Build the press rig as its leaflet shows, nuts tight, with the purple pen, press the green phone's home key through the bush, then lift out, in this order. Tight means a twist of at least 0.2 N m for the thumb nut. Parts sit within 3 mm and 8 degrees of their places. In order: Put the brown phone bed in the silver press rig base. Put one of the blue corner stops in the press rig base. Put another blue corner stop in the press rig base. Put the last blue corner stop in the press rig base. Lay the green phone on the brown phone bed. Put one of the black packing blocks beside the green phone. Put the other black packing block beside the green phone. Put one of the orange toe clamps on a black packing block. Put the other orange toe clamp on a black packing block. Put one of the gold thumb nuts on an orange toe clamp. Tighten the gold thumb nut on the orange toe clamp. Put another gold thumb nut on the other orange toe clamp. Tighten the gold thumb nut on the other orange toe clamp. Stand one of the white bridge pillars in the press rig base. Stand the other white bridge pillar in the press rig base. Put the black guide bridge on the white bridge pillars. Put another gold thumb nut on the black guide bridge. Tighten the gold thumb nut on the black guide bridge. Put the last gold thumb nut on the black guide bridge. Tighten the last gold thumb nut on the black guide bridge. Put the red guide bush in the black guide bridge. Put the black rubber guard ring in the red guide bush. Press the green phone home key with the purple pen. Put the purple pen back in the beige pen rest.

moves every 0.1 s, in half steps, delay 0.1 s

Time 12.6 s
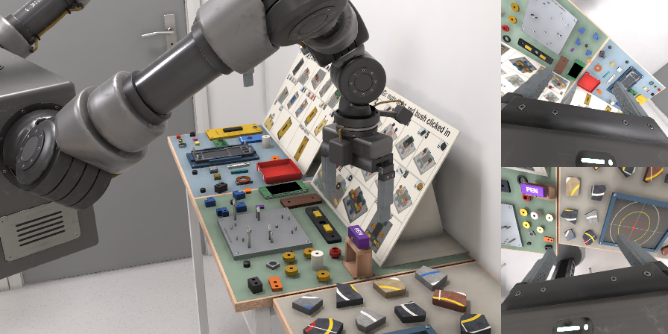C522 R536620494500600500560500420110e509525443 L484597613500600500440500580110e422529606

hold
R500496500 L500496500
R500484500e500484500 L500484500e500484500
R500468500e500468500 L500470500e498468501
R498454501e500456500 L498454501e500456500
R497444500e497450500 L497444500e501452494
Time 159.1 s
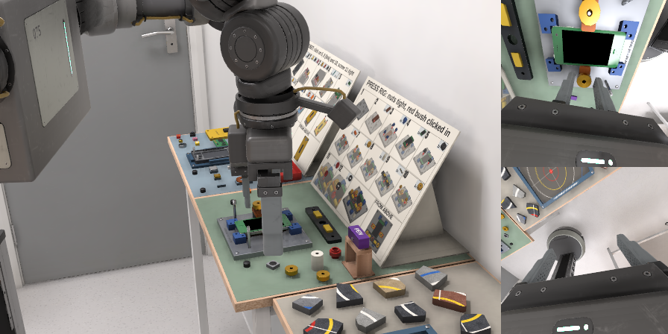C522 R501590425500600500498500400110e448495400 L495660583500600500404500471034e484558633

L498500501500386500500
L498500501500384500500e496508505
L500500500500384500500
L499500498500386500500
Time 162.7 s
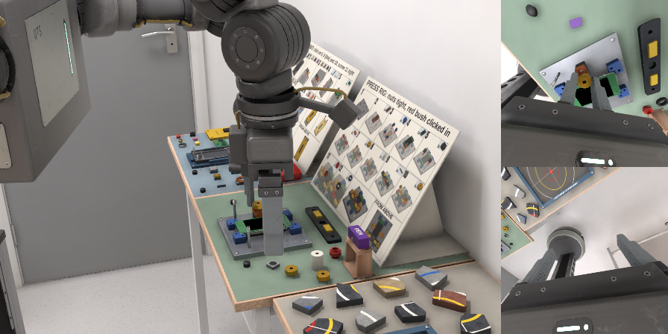C522 R501590425500600500498500400110e449495400 L496661583501600500587499450025e483562635

L496500498500618500500
L496500498501618502500e507484490
L496500498501618502500
L497500500500618500500
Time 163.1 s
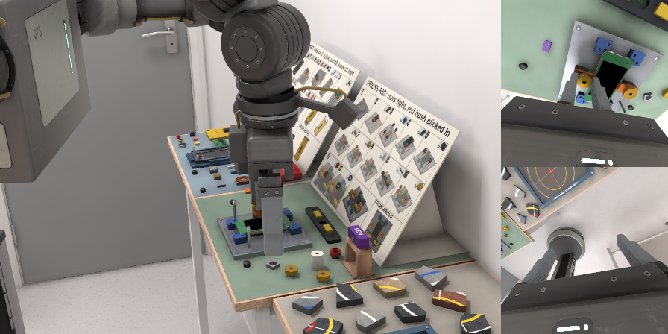C522 R501590425500600500498500400110e448495400 L496661583501600500523500403025e484559633

L497500500500618500500e506480491
L497500500501618502500
L497500500501618502500
L497500500500618500500e498504501
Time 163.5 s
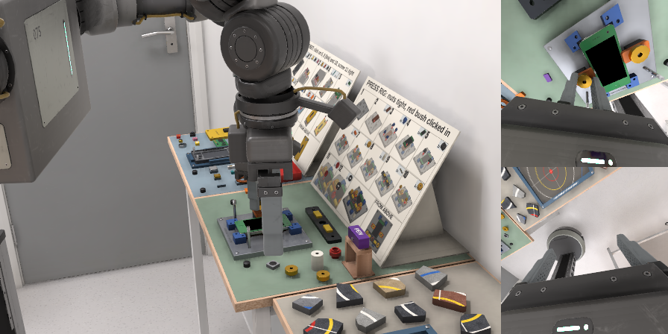C522 R501590425500600500498500400110e448495400 L496661583500600500436500423025e485554631

L497500500500618500500
L497500500500618500500
L497500500500616500500e502498496
L497500500500616500500e498508501
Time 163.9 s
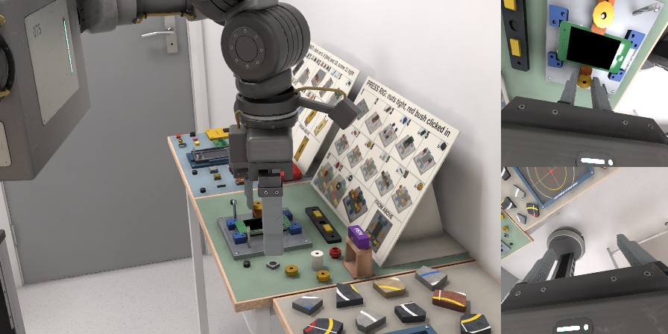C522 R501590425500600500498500400110e449494400 L495661583500600500401500483025e485554631

L497500500500618500500
L497500500500616500500
L497500500500616500500
L497500500500610500500
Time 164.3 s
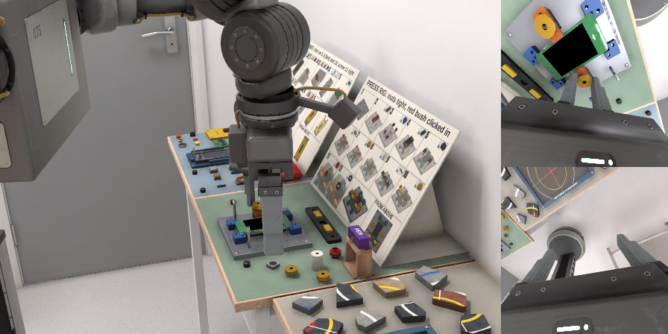C522 R501590425500600500498500400110e449495400 L495661583500600500421500561024e485554631

L497500500500570500500
L497500500500528500500
hold
L497500500500500500500
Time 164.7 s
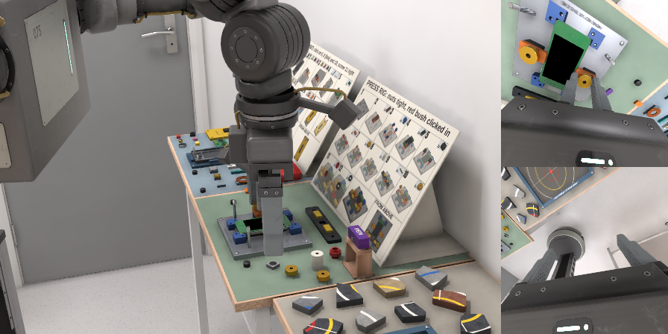C522 R501590425500600500498500400110e449495400 L495661583500600500452500588024e486553630

hold
L497500500500500500514
L497500500500500500509
hold
L500500500
L502500499500474500500e502496499
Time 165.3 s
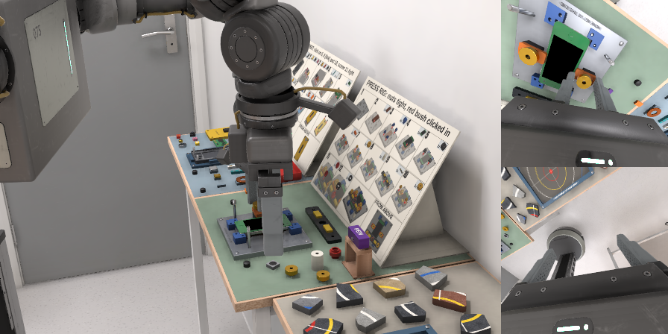C522 R501590425500600500498500400110e449495400 L495661583500600500453500588033e486553630

L500500500500430500500
L500500500500398500500
L498500501500384500500
L500498500500382500500
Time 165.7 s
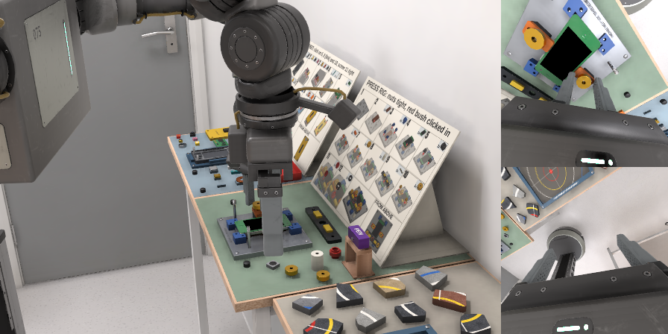C522 R501590425500600500498500400110e448495400 L495661583500600500416500554033e485555631

L500500500500380500500
L500500500500384500500e496512505
L498500501500384500500
L501498502500384500500
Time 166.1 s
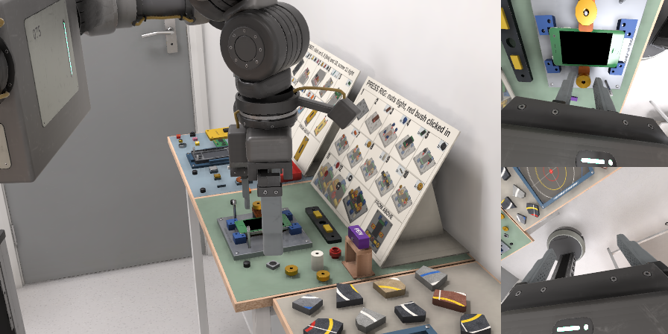C522 R501590425500600500498500400110e448495400 L495661583500600500401500484033e484557632

L500500500500382500500
L500500500500382500500
L500500500502384499500e496512505
L500500500502384499500
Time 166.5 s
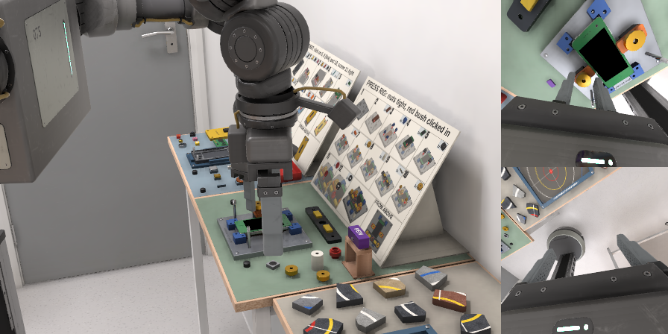C522 R501590425500600500498500400110e448495400 L495661583500600499444499417033e483561634

L502500499500384500500
L502500499500382500500e496510505
L500500500500382500500
L498500501500382500500
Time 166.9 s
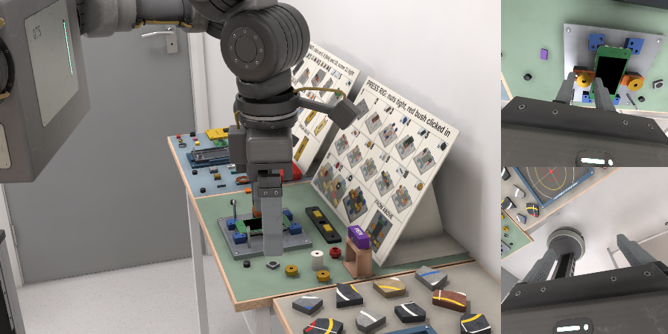C522 R501590425500600500498500400110e448495400 L495661583500600500522500403033e482563635

L498500501500382500500
L500500500500384500500
L500500500500384500500e497510502
L500498500500384500500
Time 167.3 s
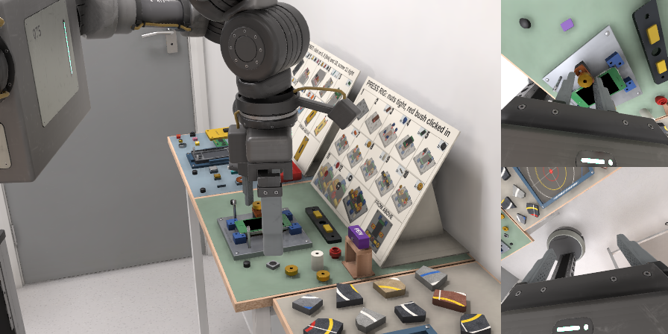C522 R501590425500600500498500400110e448495400 L495661583500600500587500451033e481567636

L500498500500384500500e503490498
L499500498500382500500
L499500498500384500500e500502500
L497500500500382500500
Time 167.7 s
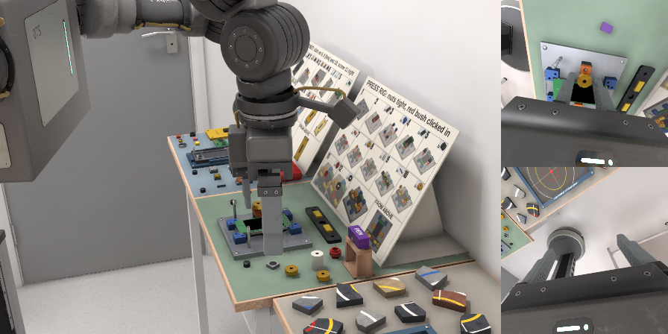C522 R501590425500600500498500400110e449495400 L495661583500600500592500540033e481567636

L500500500500384500500e503490500
L500500500500382500500
L502498499500382500500e502496499
L500500500498408501500
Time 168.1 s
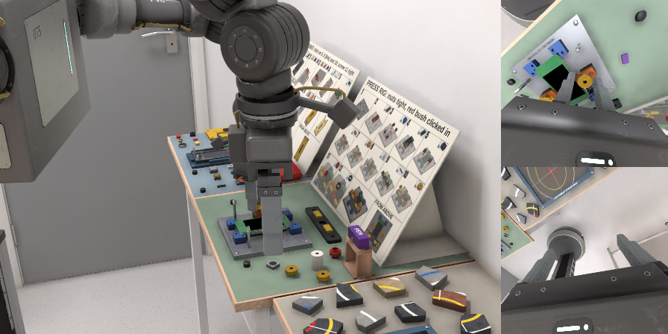C522 R501590425500600500498500400110e448495400 L495661583500600500543499590033e481566636

L500500500500452500500
L498500501500486500500
hold
L500500500500500500466
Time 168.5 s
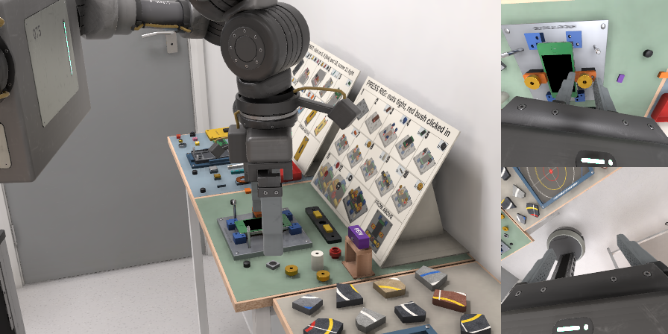C522 R501590425500600500498500400110e448495400 L495661583500600500502500600033e481567636

hold
hold
hold
hold
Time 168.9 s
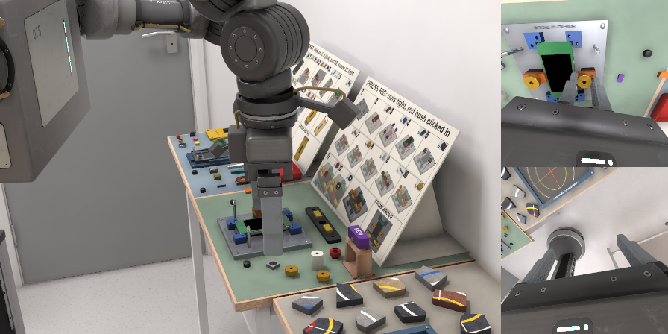C522 R501590425500600500498500400110e448495400 L495661583500600501502499600025e481567636

hold
L499500498500526500500
L499500498500568500500
L500500500498604501500e503486500
L499500498498618501500
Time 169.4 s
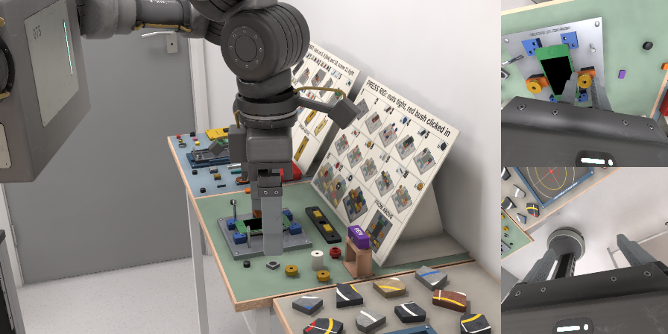C522 R501590425500600500498500400110e449495400 L495661583500600501522499598025e481567636

L499500498500618500500
L499500498500616500500e505484496
L499500498500618500500
L499500498500620500500
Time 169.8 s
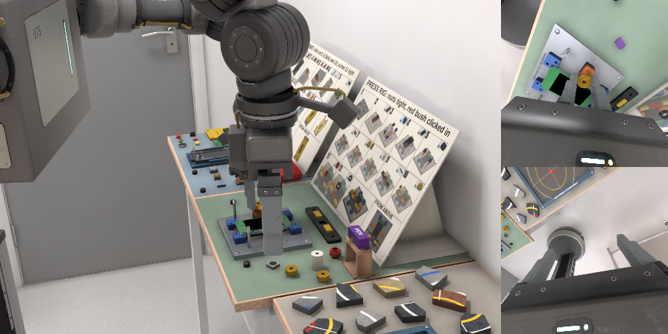C522 R501590425500600500498500400110e449495400 L495661583500600500591500542025e482563635

L499500498500618500500
L499500498500618500500e505486494
L498500497500616500500
L496500498500618500500e507482490
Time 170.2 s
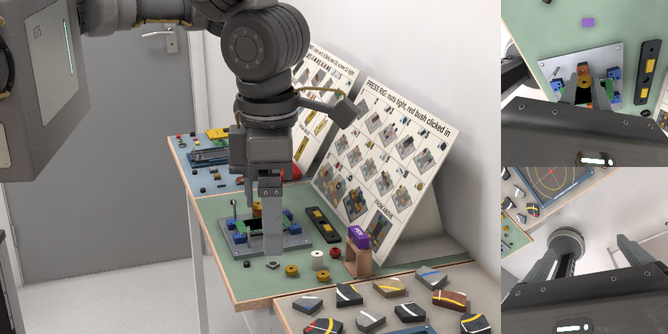C522 R501590425500600500498500400110e449495400 L496661583500600500596500471025e483561634

L496500498500618500500
L496500498500618500500
L496500498500616500500e506484491
L496500498501618502500
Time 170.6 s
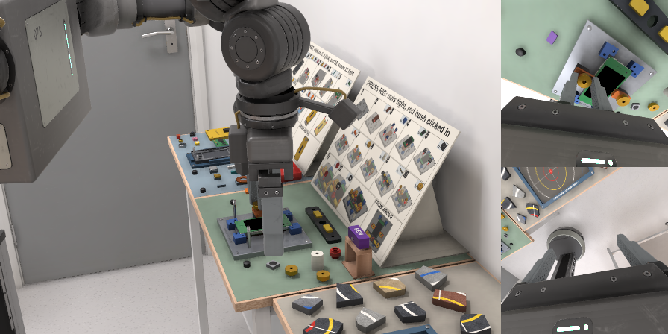C522 R501590425500600500498500400110e448495400 L496661583501600500544500410025e484558633

L496500498501618502500
L496500498501620502500
L496500498501618502500
L496500498501618502500e502498496
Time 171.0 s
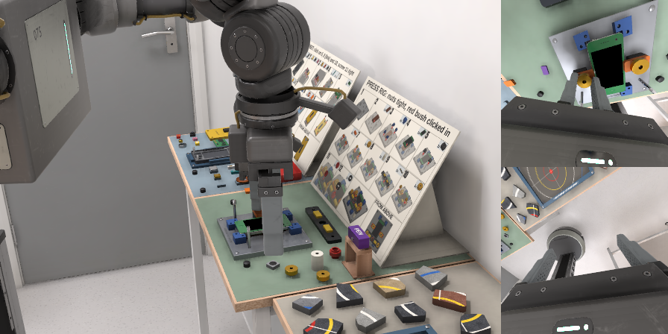C522 R501590425500600500498500400110e448495401 L496661583501600500464500407025e485555631

L497500500500618500500
L497500500500620500500e500498500
L497500500500618500500e498506501
L497500500500618500500
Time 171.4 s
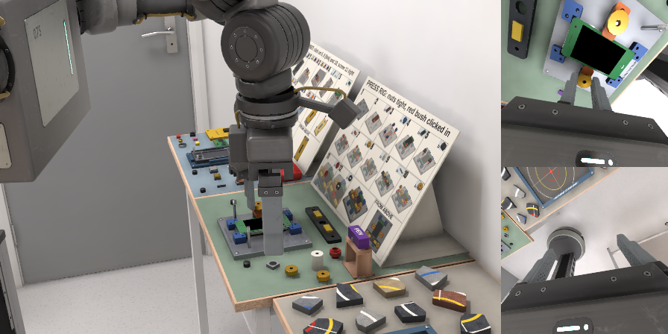C522 R501590425500600500498500400110e449495400 L496661583500600500407500463025e486554631

L497500500500618500500
L497500500500618500500e498506501
L498500501500618500500
L498500501500616500500
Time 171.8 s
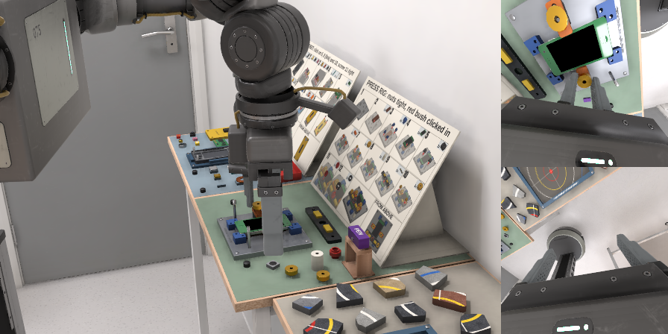C522 R501590425500600500498500400110e449494400 L495661583500600500415500552025e485555631

L498500501500594500500
L500500500500550500500
hold
hold
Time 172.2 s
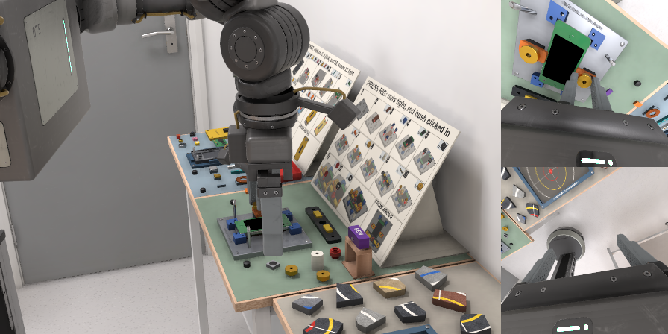C522 R501590425500600500498500400110e449495400 L495661583500600500452500588025e486554630

hold
L500500500500500500515
L500500500500500500509
hold
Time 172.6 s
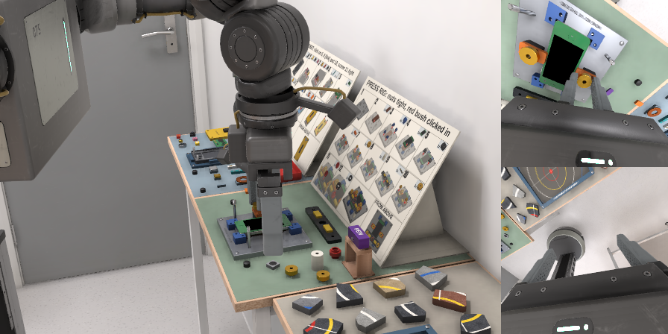C522 R501590425500600500498500400110e449495400 L495661583500600500453500588033e486554630

hold
L498500501500474500500
L498500501500432500500
L500500500500398500500
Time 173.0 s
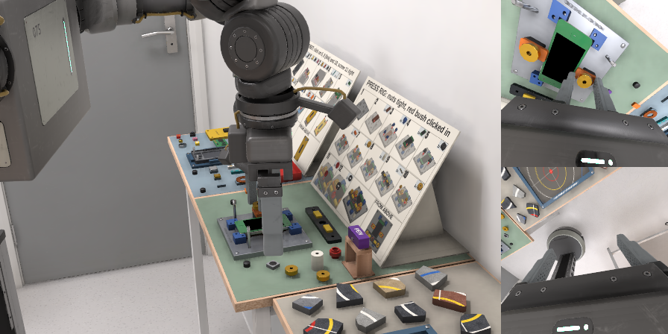C522 R501590425500600500498500400110e449495400 L495661583500600500436500577034e485555631

L501500502500384500500e496512508
L500500500500382500500
L499498498500384500500
L499498498500382500500
